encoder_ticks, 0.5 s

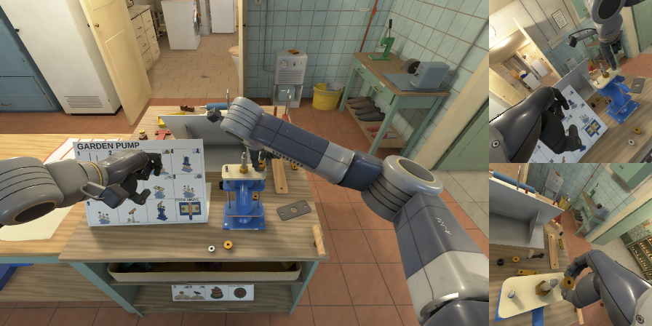R joints 7 81 -75 73 38 -104 90, 590 -46 274, 0 1 -100, 82 -58 0, 20, tips 14 27 124, 23 62 125, 6 63 125, -10 43 56, -22 42 51. L joints 82 99 -89 126 68 -37 45, 458 207 330, 25 -18 -95, -92 26 -29, 20, tips 17 -23 106, 17 -72 108, 6 -43 74, -10 -40 66, -21 -39 60. Torso joints 671. Base. Head 0 43. Camera 117 2 717, 73 0 -68, 0 -100 0
2130,2965,1199,2880,2486,866,3071,20,14,27,124,23,62,125,6,63,125,-10,43,56,-22,42,51,2986,3173,1040,3482,2822,1624,2556,20,17,-23,106,17,-72,108,6,-43,74,-10,-40,66,-21,-39,60,671,0,0,2048,2049,2537

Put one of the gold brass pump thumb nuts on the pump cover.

2233,2958,1188,2978,2533,1022,2838,5,18,48,117,21,51,122,5,52,121,-10,43,56,-21,42,51,2986,3174,1040,3482,2823,1624,2556,20,17,-22,106,17,-71,108,6,-43,74,-10,-40,66,-21,-39,60,670,0,0,2048,2048,2537
